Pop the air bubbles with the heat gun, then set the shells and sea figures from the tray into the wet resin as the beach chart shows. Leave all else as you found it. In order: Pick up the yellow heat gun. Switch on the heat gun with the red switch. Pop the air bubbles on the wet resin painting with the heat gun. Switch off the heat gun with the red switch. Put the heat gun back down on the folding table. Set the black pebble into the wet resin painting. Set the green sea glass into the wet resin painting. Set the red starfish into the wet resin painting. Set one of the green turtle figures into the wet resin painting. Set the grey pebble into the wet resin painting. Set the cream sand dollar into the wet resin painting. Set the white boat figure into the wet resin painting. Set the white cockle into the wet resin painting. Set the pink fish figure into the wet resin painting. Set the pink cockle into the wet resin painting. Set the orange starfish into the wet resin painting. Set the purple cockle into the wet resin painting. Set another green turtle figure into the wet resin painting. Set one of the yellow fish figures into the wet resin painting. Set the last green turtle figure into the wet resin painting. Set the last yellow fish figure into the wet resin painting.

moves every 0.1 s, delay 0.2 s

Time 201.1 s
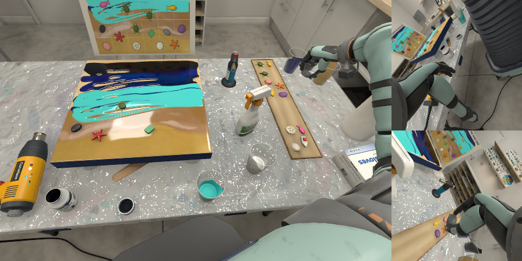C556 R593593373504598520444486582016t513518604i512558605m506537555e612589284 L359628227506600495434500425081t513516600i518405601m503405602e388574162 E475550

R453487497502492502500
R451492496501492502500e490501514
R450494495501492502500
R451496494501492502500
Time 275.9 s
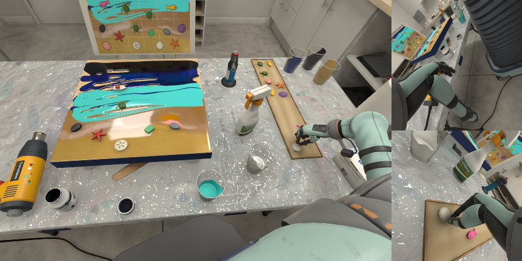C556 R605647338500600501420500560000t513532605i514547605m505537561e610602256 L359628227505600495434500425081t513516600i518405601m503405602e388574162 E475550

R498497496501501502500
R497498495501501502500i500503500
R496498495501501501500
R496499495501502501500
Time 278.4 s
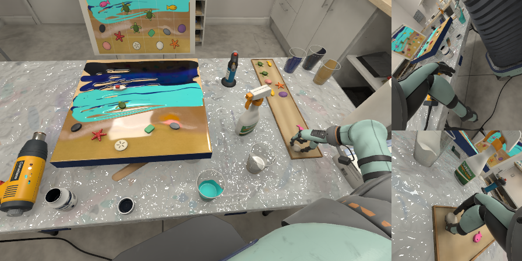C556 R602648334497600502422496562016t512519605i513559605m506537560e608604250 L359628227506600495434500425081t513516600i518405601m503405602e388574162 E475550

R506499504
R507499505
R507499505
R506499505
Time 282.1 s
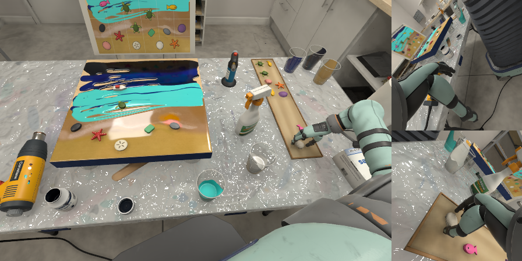C556 R606648337498600500401498510027t513512605i512566606m506537562e612597269 L359628227506600495434500425081t513516600i518405601m503405602e388574162 E475550

Rt499500499
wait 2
Rt499505500i500494500
hold
Ri500494500
Rt500504500i500493499
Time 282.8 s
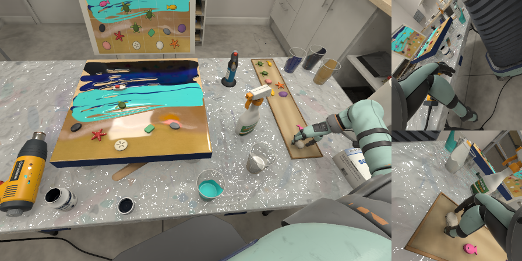C556 R606648337498600500401498510022t512515604i512563606m506537562e612597269 L359628227506600495434500425081t513516600i518405601m503405602e388574162 E475550

Rt500504500i500493499
Ri500493500
Rt501502500i501497500
Rm500500499
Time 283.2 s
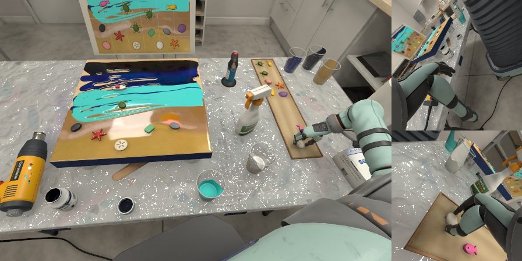C556 R606648337498600500401498510018t512517604i512558605m506537562e612597269 L359628227506600495434500425081t513516600i518405601m503405602e388574162 E475550

Rt501503500i501498499m500500498
Rm500500497
R500501499t500505499i500496499
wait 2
R500502500
hold
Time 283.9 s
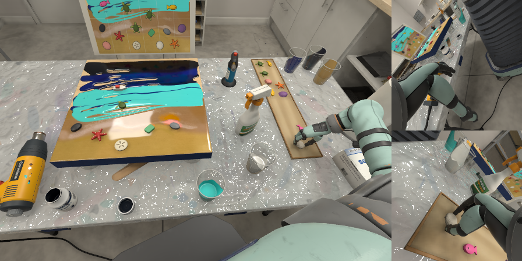C556 R606649337498600501401498510018t512517604i513557605m506537559e612597269 L359628227506600495434500425081t513516600i518405601m503405602e388574162 E475550

hold
R501501500
hold
hold
R500502500500500498500
R500502500500500497500
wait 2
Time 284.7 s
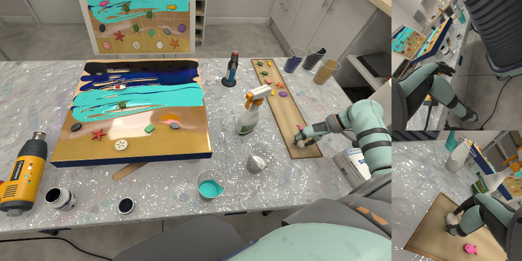C556 R606649338500600501401500510017t512517604i513557605m506537559e613597269 L359628227506600495434500425081t513516600i518405601m503405602e388574162 E475550

hold
R501501500
R501500500
R500498500
R500497499t501502500m500500499
R500496499
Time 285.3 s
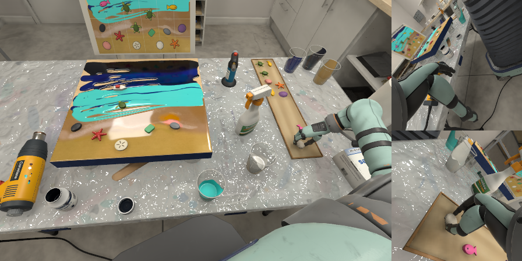C556 R606648337501600500401501510014t512519604i513556605m506537559e613597269 L359628227506600495434500425081t513516600i518405601m503405602e388574162 E475550

R500495500
R500496500t500502500i500497500
R500498499
Ri500500501m499500505
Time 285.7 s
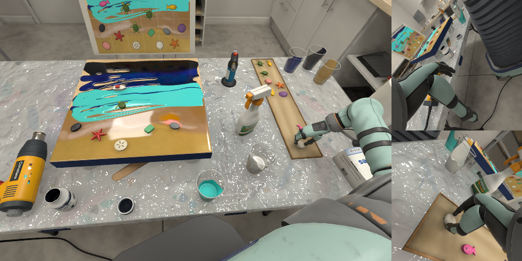C556 R606647337501600500401501510012t513520604i513554605m506536558e613597268 L359627227505600495434500425081t513516600i518405601m503405602e388574162 E475550

Rt499504500i500497500
Ri501496500
Rt500504500i501495500
R500499500t500502500i500497499m500500499
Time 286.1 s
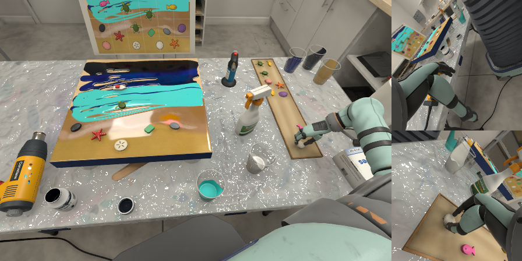C556 R606647337501600500401501510009t513523604i513552605m505536562e613597268 L359627227505600495434500425081t513516600i518405601m503405602e388574162 E475550

Rm500500498
R501499500
R501498500t500501500i500500501m500500501
R500496499t500499500i500502501
R500494499t500498500i500503501
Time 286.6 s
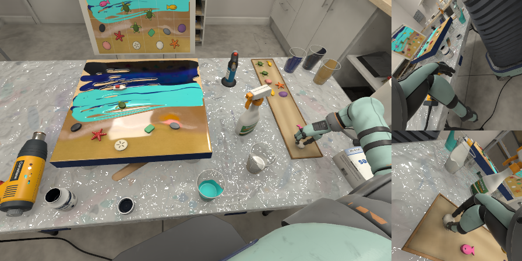C556 R606647338501600500401501510007t513523605i513550605m505537561e613596268 L359627227506600495434500425081t513516600i518405601m503405602e388574162 E475550

R500493500500499497500t500495500i500507500
R500493500499497492500t500491500i500512500
R500494500499496488500t500486500i499515499
R499495500499497487500t500490500
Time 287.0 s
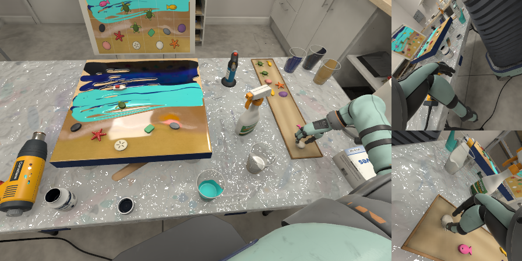C556 R606645337505600500401505509013t512520605i513555606m505537563e614595268 L359627227505600495434500425081t513516600i518405601m503405602e388574162 E475550

R499496500499497489500t500496500
R501497500500497492500i500502500
R501498500500498495500
hold
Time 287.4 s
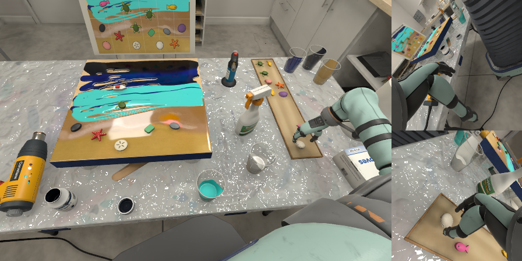C556 R606643338523597499403523504029t512510605i512568605m505537563e616593268 L359627227506600495434500425081t513516600i518405601m503405602e388574162 E475550

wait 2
Rt500497501i500504501
Rt500490501i500512501
Rt500483499i500517499
Rt500483498i500515498
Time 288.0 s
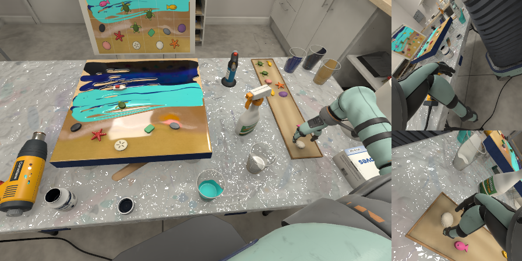C556 R606643338525597499403525503036t512507606i512574606m505537563e616592269 L359627227506600495434500425081t513516600i518405601m503405602e388574162 E475550

Ri500509498
hold
hold
Rt501499500
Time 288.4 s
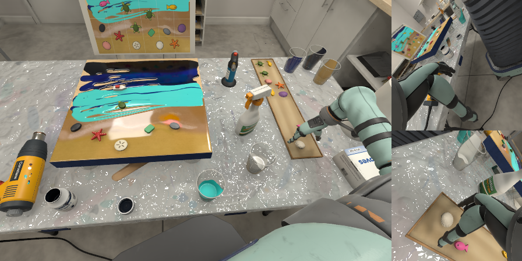C556 R606643338525597499403525503059t512490603i512588604m505537563e616592269 L359627227506600495434500425081t513516600i518405601m503405602e388574162 E475550

Rt500507501i500497501
Rt500510498i500492500
Rt500512494i500489496
Ri500488489
Ri500489487
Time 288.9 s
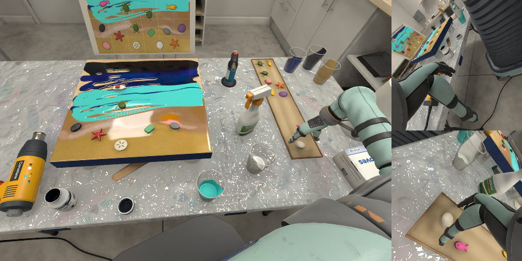C556 R606643338525597499403525503050t512496603i512582605m505537563e616592269 L359627227506600495434500425081t513516600i518405601m503405602e388574162 E475550

Rt497498492i501490491
Ri501490496
Ri501490499
Ri501490500
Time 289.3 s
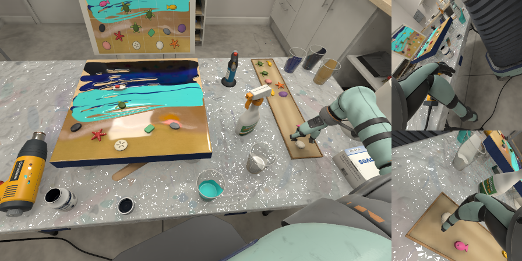C556 R606643338525597499403525503025t521514604i513567592m505537563e616592269 L359627227506600495434500425081t513516600i518405601m503405602e388574162 E475550

Rt498497488i501495500
Rt499506493i500496500
Rt500511495i500498500
Rt501511498
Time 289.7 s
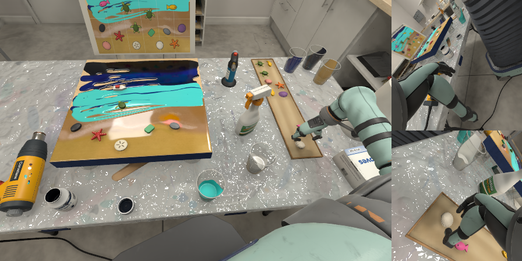C556 R606643338525597499403525503027t513507594i514557592m505537563e616592269 L359627227506600495434500425081t513516600i518405601m503405602e388574162 E475550

Rt501510499
Rt500502500i500498500
Rt500497500i500499500
Rt500502500
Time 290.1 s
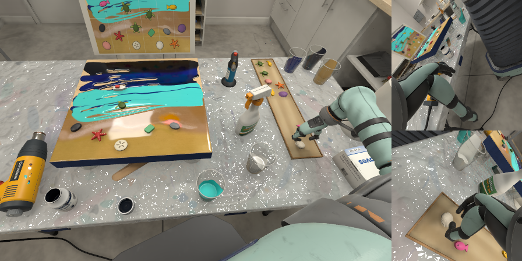C556 R606643338525597499403525503013t514520591i514555592m505536562e616592269 L359627227506600495434500425081t513516600i518405601m503405602e388574162 E475550

hold
hold
Rt500500499i500499499
Rt500500499i500498499m500500498
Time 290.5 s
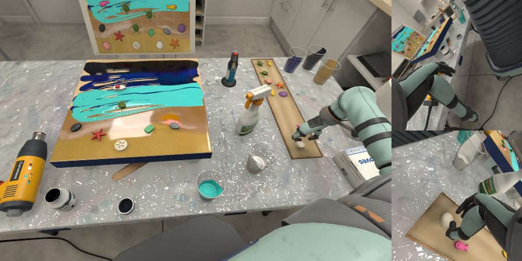C556 R606643338525597499403525503012t514521591i514555592m505536562e616592269 L359627227506600495434500425081t513516600i518405601m503405602e388574162 E475550

Rt501502500i500501500m501500500
Rt500501500i500499500m500500499
Rt500501500m500500499
Ri500501500m500500501
Rt500501501i500501500
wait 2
Rt500500501
hold
Rt500500501
Rt500500501
Rt500499501
hold
Rt499499501
Rt499499501
hold
Rt500499501
